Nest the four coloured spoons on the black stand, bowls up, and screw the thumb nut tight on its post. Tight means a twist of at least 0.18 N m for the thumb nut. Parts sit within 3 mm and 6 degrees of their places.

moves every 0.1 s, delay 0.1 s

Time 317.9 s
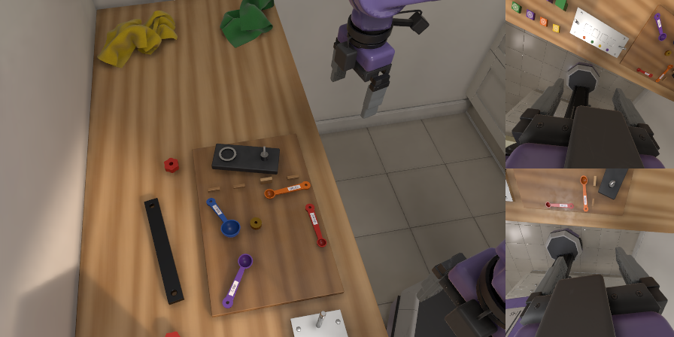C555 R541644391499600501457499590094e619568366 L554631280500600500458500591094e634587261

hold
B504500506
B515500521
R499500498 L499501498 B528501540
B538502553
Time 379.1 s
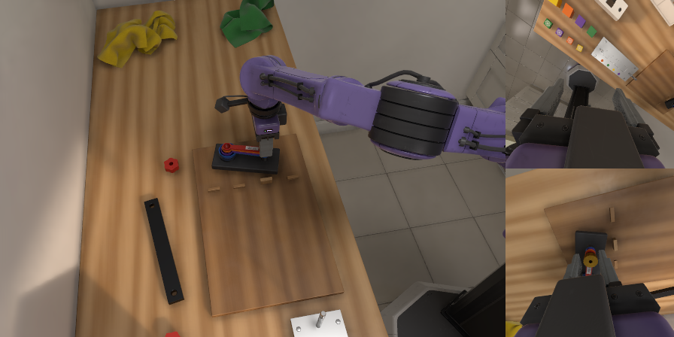C555 R500696400501600499526499403034e546604341 L549631247500600500441500581094e631587244

R501500500500424500500e503492507
R500500500500423500500e503491508
R501500500500423500500e503491509
R500499500500423500500e503490510
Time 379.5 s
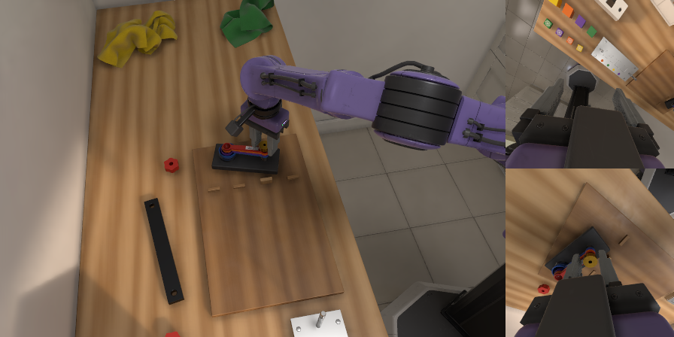C555 R500696400501600500588499453034e547601343 L549631247500600500441500581094e631587244

R500499500500424500500e504490510
R500499500500423500500e504490511
R500500500500423500500e504490513
R500500500500423500500e505489514
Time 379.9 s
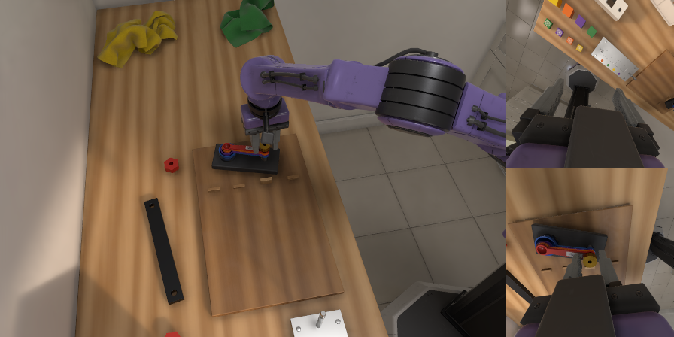C555 R500696400500600501594499533034e548598346 L549631247500600500441500581094e631587244

R500500499500424500500e505489515
R500500499500424500500e506489515
R501500499500424500500e506489517
R501500500500423500500e506488519
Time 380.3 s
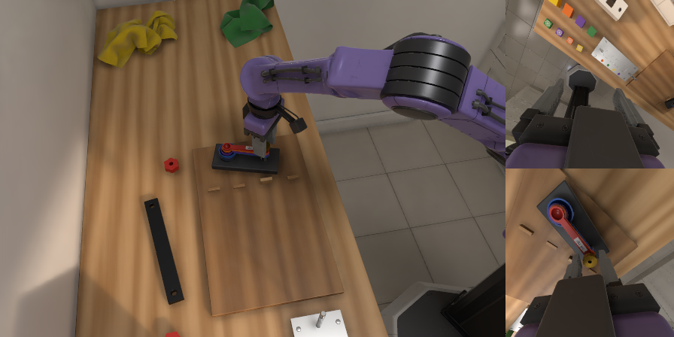C555 R500696400499600501540499592034e550595350 L549631247500600500441500581094e631587244

R500500500500423500500e507488520
R500500500500423500500e508489522
R500500500500423500500e508490523
R500500500500424500500
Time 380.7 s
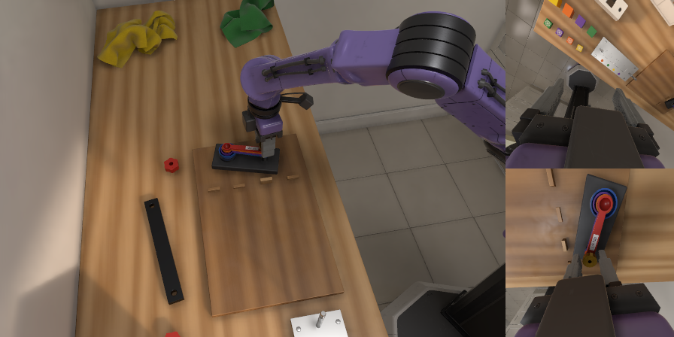C555 R500696400499600500459499591034e552591357 L549631247500600500441500581094e631587244

R500499500500424500500
R500499500500424501500
R500499500500423501500e511492528
R500500500500423501500
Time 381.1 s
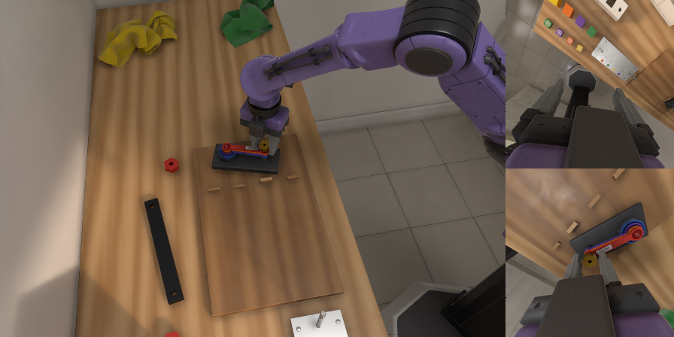C555 R500696400499600499405500532034e555588365 L549631247500600500441500581094e631587244

R500500500500423500500
R499500500500424500500
R499499500500424500500
R499499500500424500500e512500532
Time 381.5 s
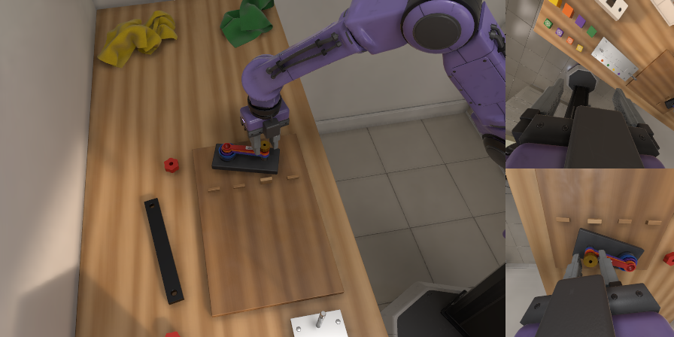C555 R500696400500600498412499452034e558587375 L549631247500600500441500581094e631587244

R500499500500425501500e512502531
R500500500500442501500
R500500500500465501500
R500500500500484500500
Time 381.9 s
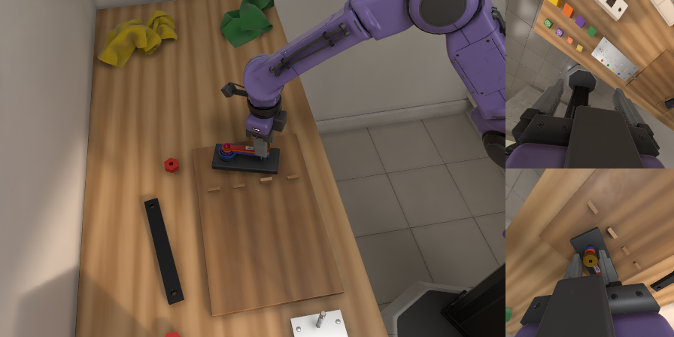C555 R500696400501600499472499404034e562587384 L549631247500600500441500581094e631587244

hold
hold
hold
R501500500500500500466
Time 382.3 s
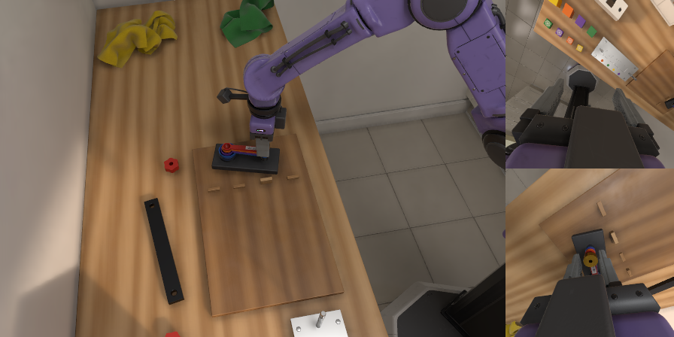C555 R500696400501600499486499401034e563587386 L549631247500600500441500581094e631587244

hold
hold
hold
R500500500500502500500
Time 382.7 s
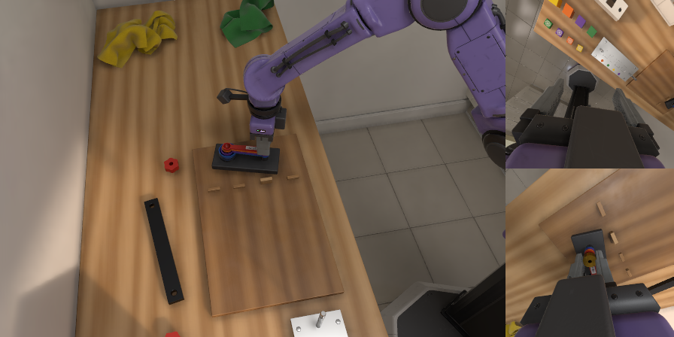C555 R500696400501600499486499401024e563587386 L549631247500600500441500581094e631587244

R500499500500519500500
R500499500500541500500
R500499500500561500500
R501500500500571500500
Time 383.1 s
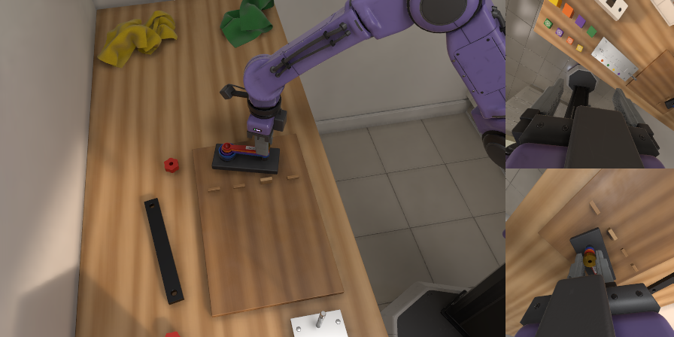C555 R500696400501600498463499407024e562587384 L549631247500600500441500581094e631587244

R501500500501575500500e487500464
R500500500501576500500e486502463
R500500500501576499500e486504463
R501500500500577499500e487506466
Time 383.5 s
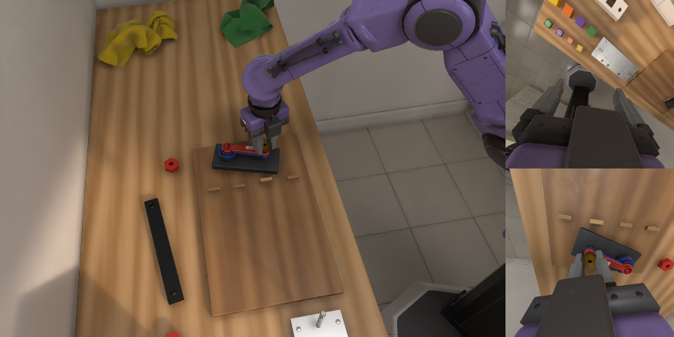C555 R500696400499600498407498462024e559586375 L549631247500600500441500581094e631587244

R500500500500577499500e488507468
R500500500500577500500e489508469
R500500500501576499500e489510470
R500500500501576499500e490511472
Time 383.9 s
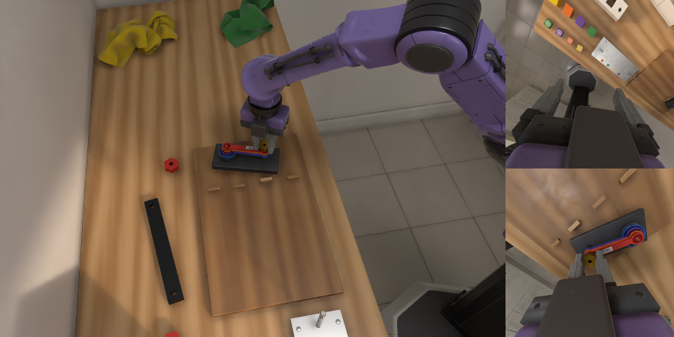C555 R500696400498600499410499543024e555588365 L549631247500600500441500581094e631587244

R500500500501576499500e490512473
R500500500500577500500e491512475
R500500500500577500500
R500500500500577500500
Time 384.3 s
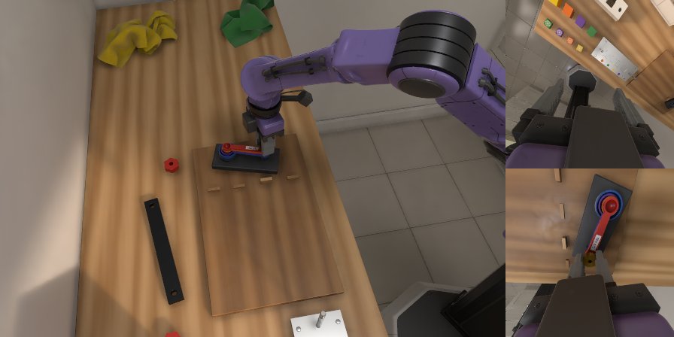C555 R500696400499600500470499595024e552592356 L549631247500600500441500581094e631587244

R499501500500577500500
R499501500500577500500e493513482
R499501500500577500500e493513482
R499501500500576500500e494513483
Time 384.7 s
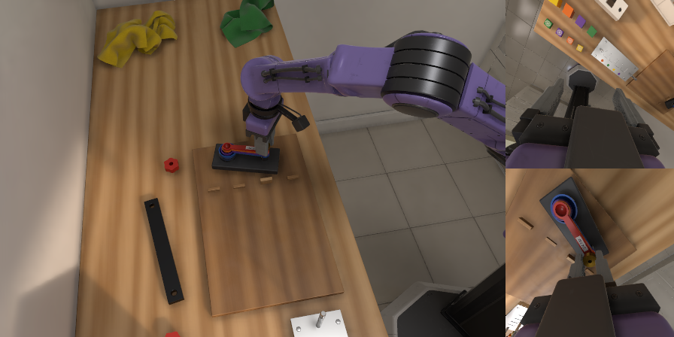C555 R500696400500600501559499581024e549596349 L549631247500600500441500581094e631587244

R499501501500577500500e495512486
R500501501500577500500e496512488
R500500501500577500500e496511489
R500500501500577500500e497510489
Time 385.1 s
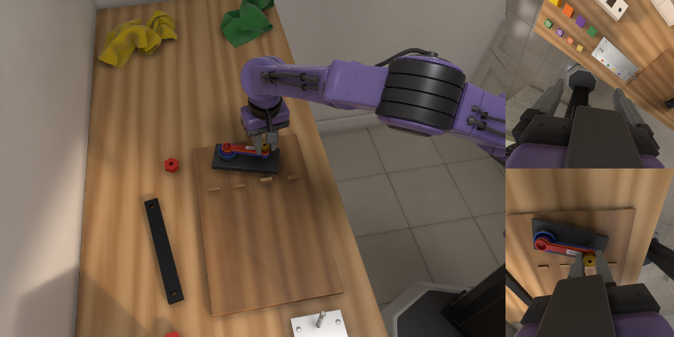C555 R500696400500600501598499522024e548599346 L549631247500600500441500581094e631587244

R500500501501577500500e497509490
R500500501501577499500e497509491
R500500501500577499500e497508492
R500499500500577500500e497508493
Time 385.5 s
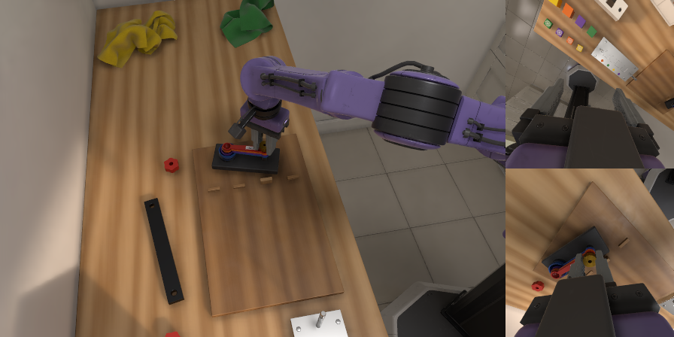C555 R500696400501600500582499443024e547602342 L549631247500600500441500581094e631587244

R500499500500577500500e497508493
R500499501500577500500e498507494
R500500501500577500500e498507495
R500500501500575500500e498506496
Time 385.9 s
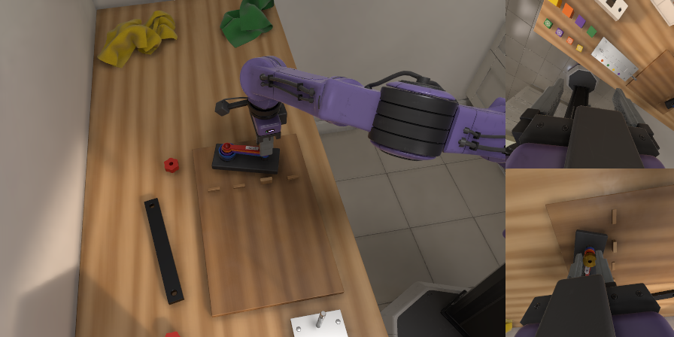C555 R500696400501600499513499401024e546604340 L549631247500600500441500581094e631587244

R500500501500558500500
R500500501500536500500
hold
hold
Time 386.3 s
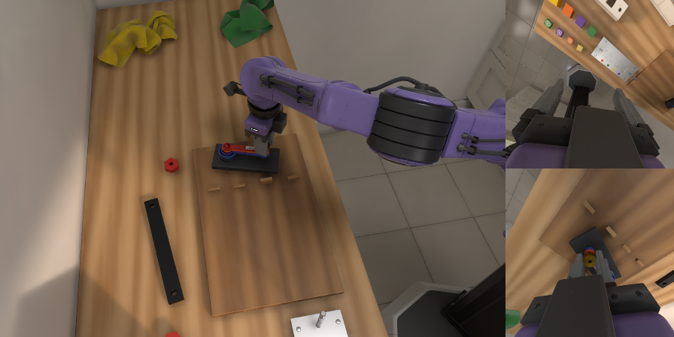C555 R500696400500600499456499410024e545606339 L549631247500600500441500581094e631587244

hold
hold
R500500500500500500514
R500500500500500500510
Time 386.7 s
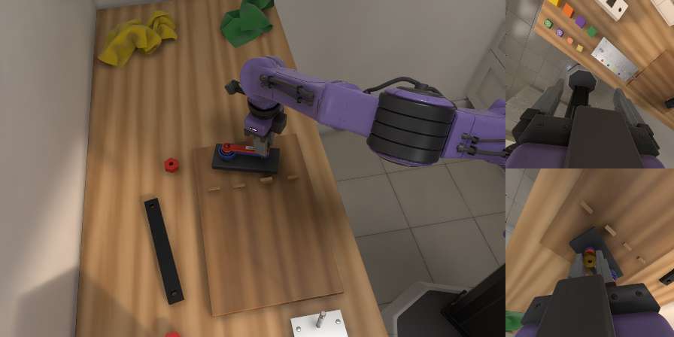C555 R500696400500600499453499412026e545606339 L549631247500600500441500581094e631587244

R501500500500498500500
R501500500500481500500
R501500500500459500500e501498502
R500500500500440500500e501497503
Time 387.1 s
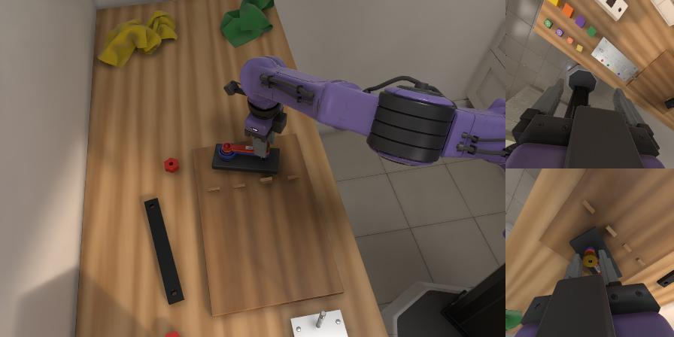C555 R500696400500600499461499408034e546605339 L549631247500600500441500581094e631587244

R500500500500429500500e501496504
R500500500500426500500e502494505
R500500499500424500500e502493505
R500499499500424500500e502493506
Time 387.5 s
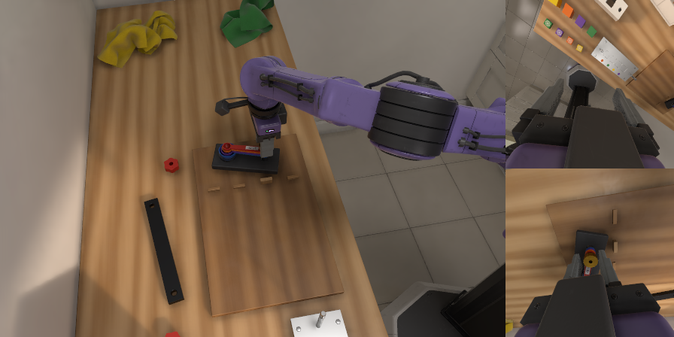C555 R500696400501600499533499405034e546604340 L549631247500600500441500581094e631587244

R500499499500424500500e502492506
R500499500500424500500e503492507
R501500500500424500500e503491508
R501500500500423500500e504491509
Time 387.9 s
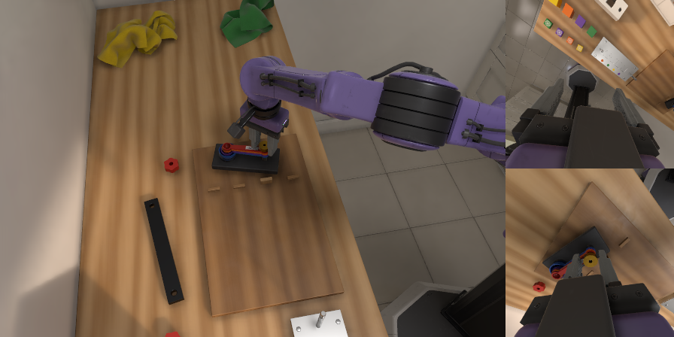C555 R500696400501600500591499459034e547602342 L549631247500600500441500581094e631587244

R501500499500423500500e504490509
R501499499500423500500e504490510
R501500499500424500500e504490511
R500500500500424500500e504490513
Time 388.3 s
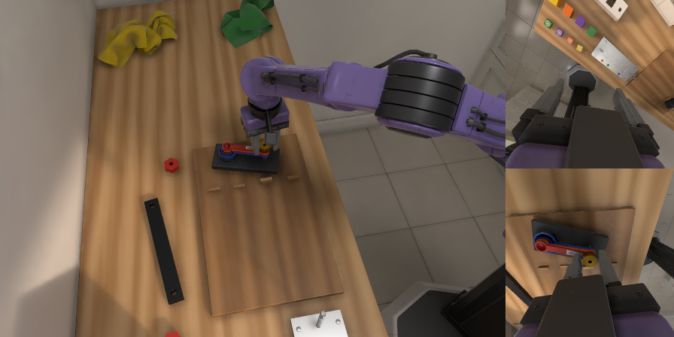C555 R500696400500600501592499540034e548599345 L549631247500600500441500581094e631587244

R500500501500424500500e505489514
R500500501500424500500e505489515
R500500500500424500500e506489516
R500500500500424500500e506489518
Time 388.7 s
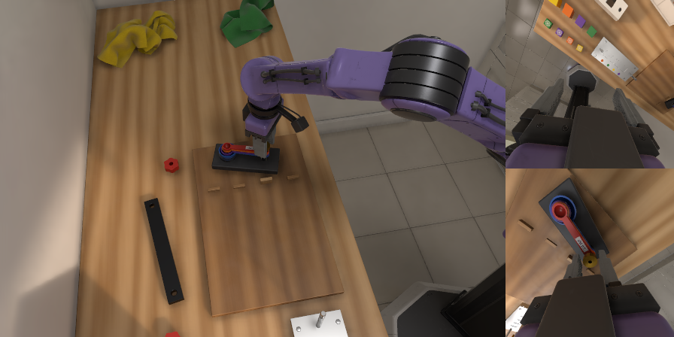C555 R500696400499600501534499594034e549596349 L549631247500600500441500581094e631587244

R500499499500423500500e507488519
R500499500500424500500e507488520
R500499500500424500500e508488521
R500500500500424500500e509489523
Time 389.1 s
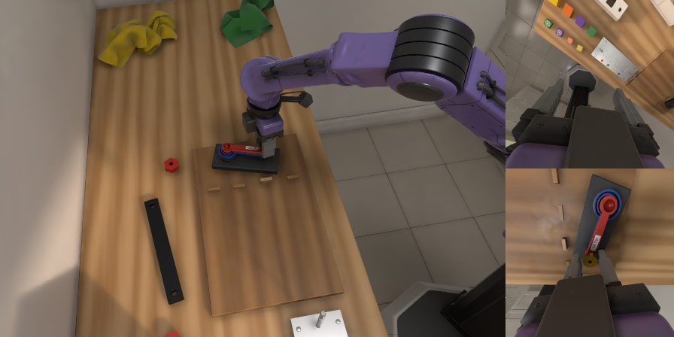C555 R500696400499600500454499589034e551592355 L549631247500600500441500581094e631587244

R501500500500424500500e509490524
R501500499500423500500e510490526
R500500500500424501500e510491527
R500500499500424501500e511492528
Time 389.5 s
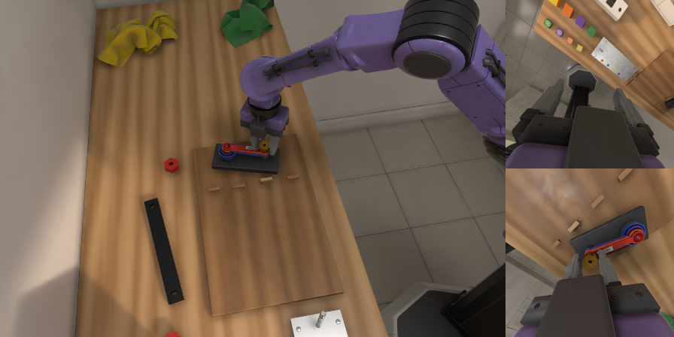C555 R500696400499600499404500527034e554589363 L549631247500600500441500581094e631587244

R500499500500424501500e511494529
R500499500500424500500
R500499500500424500500
R500500500500424500500
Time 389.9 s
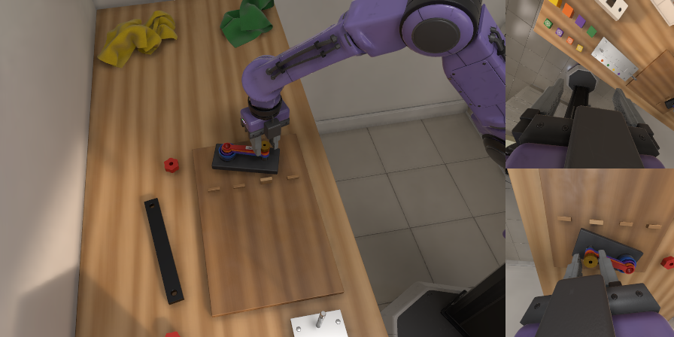C555 R500696400500600499415499448034e557587372 L549631247500600500441500581094e631587244

R500500500500425500500
R500500500500442500500
R499500500500465501500
R500500500
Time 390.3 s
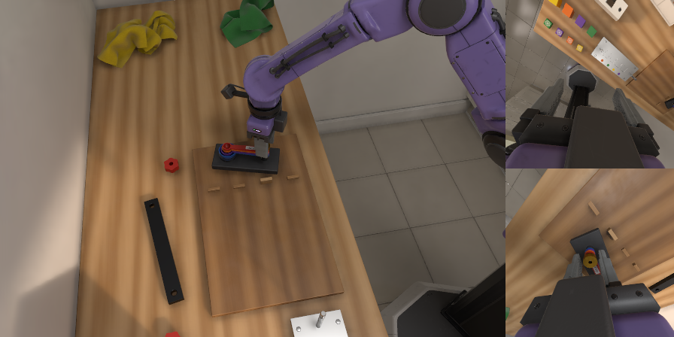C555 R500696400501600499473499404034e561587382 L549631247500600500441500581094e631587244

Re500500499
hold
hold
R500500500500500500500
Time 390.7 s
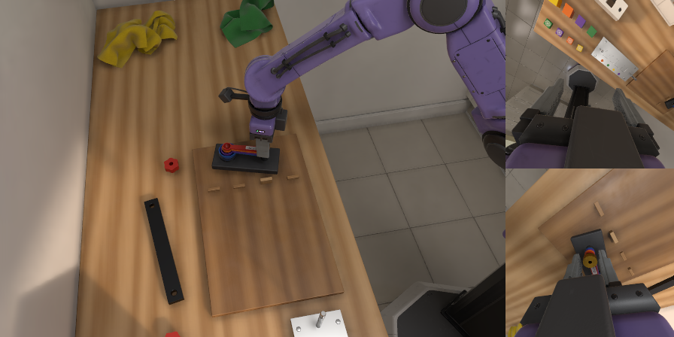C555 R500696400500600499480499402034e562587384 L549631247500600500441500581094e631587244

hold
R500499500500500500466
hold
hold
hold
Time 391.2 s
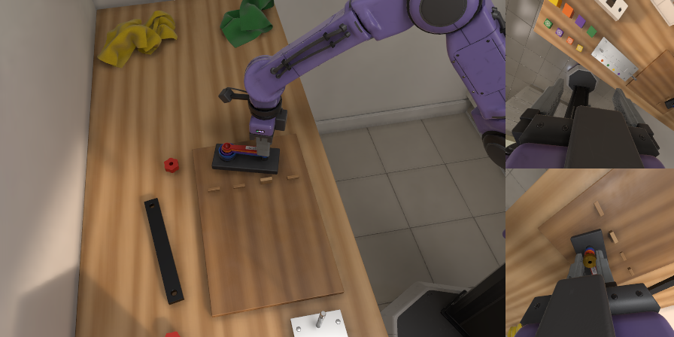C555 R500696400500600499480499402024e562587384 L549631247500600500441500581094e631587244

R500499500500501500500
R500499500500518500500
R500499500500539500500
R500499500500558500500
R500499500500568500500
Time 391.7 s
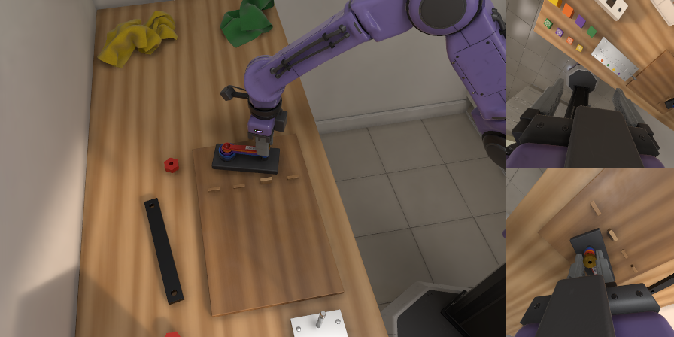C555 R500696400500600499466499406024e561587382 L549631247500600500441500581094e631587244

R500499500500572499500e487501466
R500499500500573499500e486503465
R500499500500574499500e487505465
R500499500501574499500
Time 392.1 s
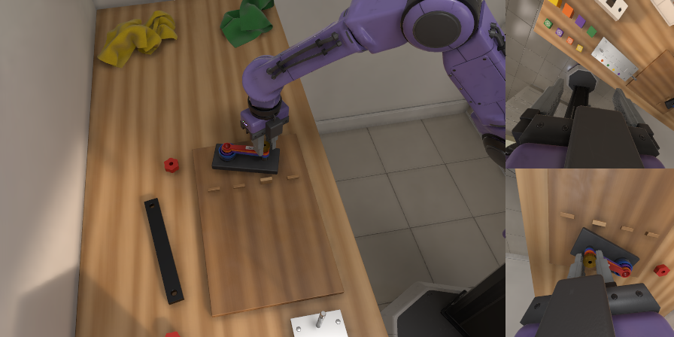C555 R500696400499600498411498454024e558587373 L549631247500600500441500581094e631587244

R500499500501574499500
R500499500501573499500
R501499501501573500500
R501499501501574500500e491510473
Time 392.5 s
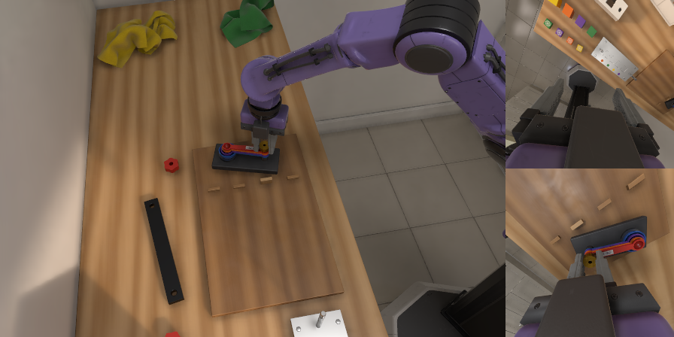C555 R500696400499600499405499531024e554589363 L549631247500600500441500581094e631587244

R501499501500574500500e491512474
R501500501500574500500
R501500500500574500500
R501500500500574499500
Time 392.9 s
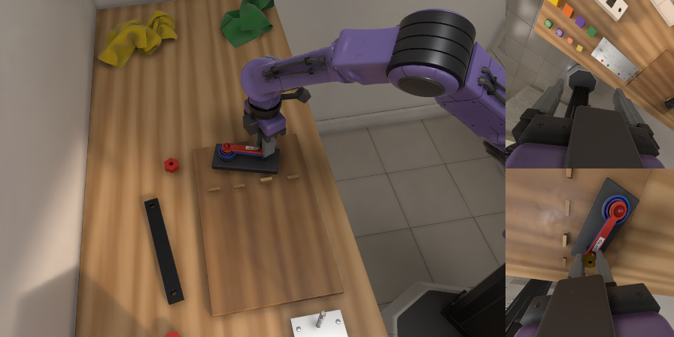C555 R500696400498600500465499594024e551593354 L549631247500600500441500581094e631587244

R501500500500573499500e493513481
R501500501500573499500e493513482
R501500501500574500500e493513483
R501500501500574500500e494511485
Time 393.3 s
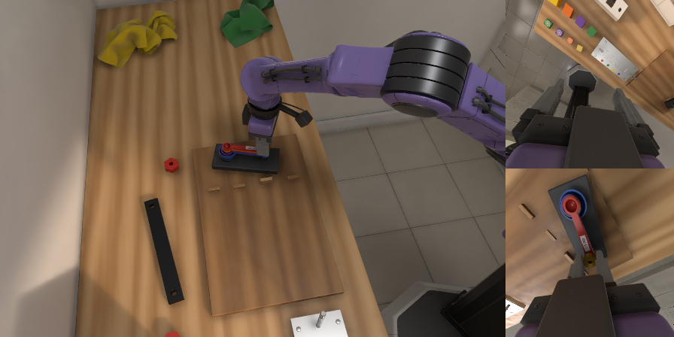C555 R500696400499600501533499594024e549595350 L549631247500600500441500581094e631587244

R501500501500574500500e495511486
R501500501500574500500e496510488
R501500501500574499500e497510489
R500499501500573499500e497510490
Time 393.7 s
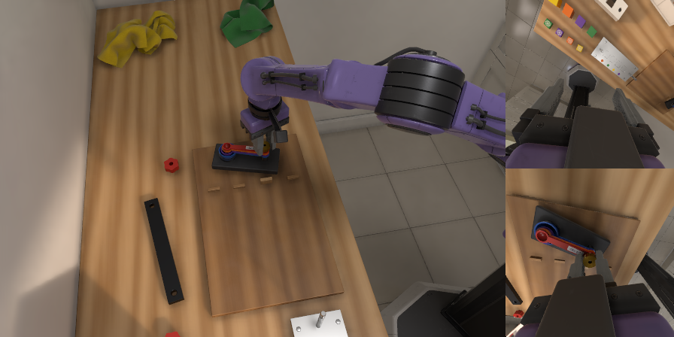C555 R500696400500600501591500542024e548599345 L549631247500600500441500581094e631587244

R500499501500568499500
R500499501500560500500
R500499501501553500500
R500499501501549500500e498506494
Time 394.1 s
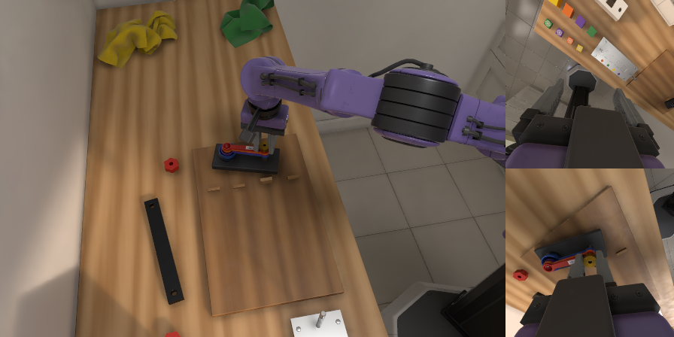C555 R500696400501600500595499470024e547602343 L549631247500600500441500581094e631587244

R500499501501548500500e498506494
R500499501500548500500e498506494
R500500501500548500500
R499500501500548500500
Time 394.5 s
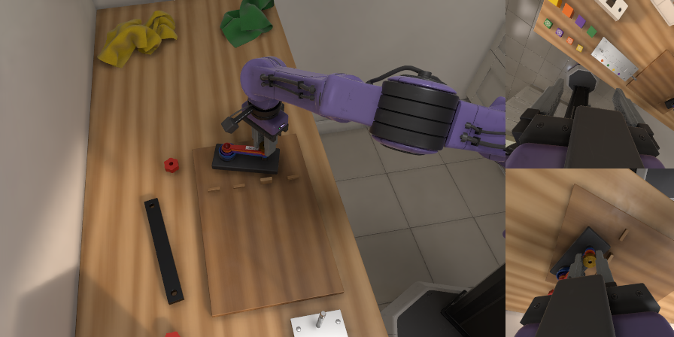C555 R500696400501600500567499426024e546603341 L549631247500600500441500581094e631587244

R499500501500548500500
R499500501500548500500e499505496
R500500501500541500500
R500500501501531500500
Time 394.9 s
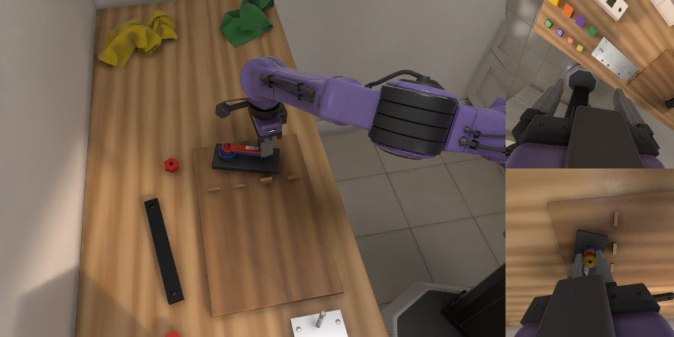C555 R500696400501600499522499403024e546604341 L549631247500600500441500581094e631587244

R500500501501523500500
R500500501500519500500
R500500500500498500500
hold
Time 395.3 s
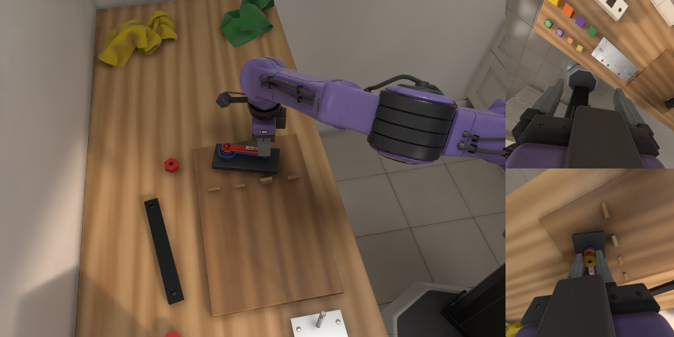C555 R500696400501600499493499400024e546605340 L549631247500600500441500581094e631587244

hold
hold
hold
R501500500500511500500
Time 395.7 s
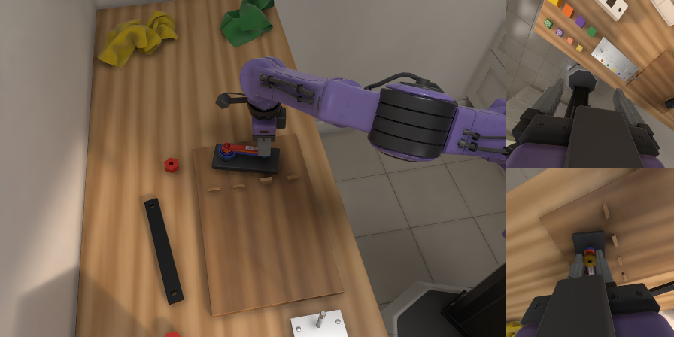C555 R500696400501600499499499400024e546605340 L549631247500600500441500581094e631587244

R500500500500521500500e499504497
R500500500500522500500
R500500500500516500500
hold
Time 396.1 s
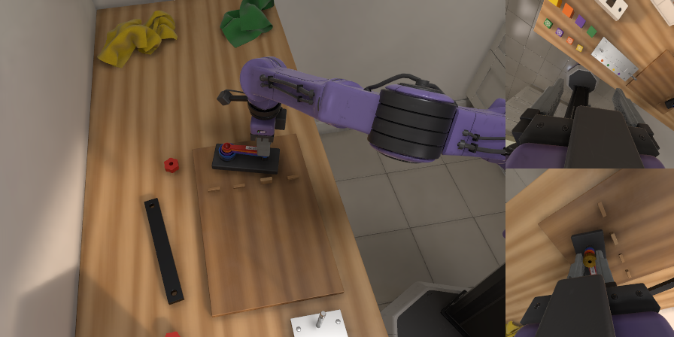C555 R500696400501600499485499401024e546605340 L549631247500600500441500581094e631587244

hold
hold
hold
R501500500500501500521
hold
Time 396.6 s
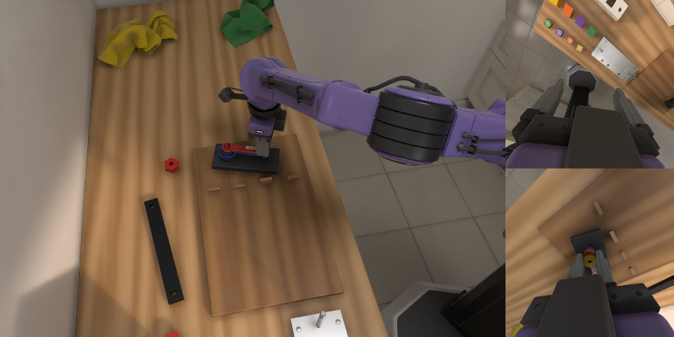C555 R499696400500600499478499402024e546606339 L549631247500600500441500581094e631587244

hold
hold
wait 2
R500497500500500500500
R499485500
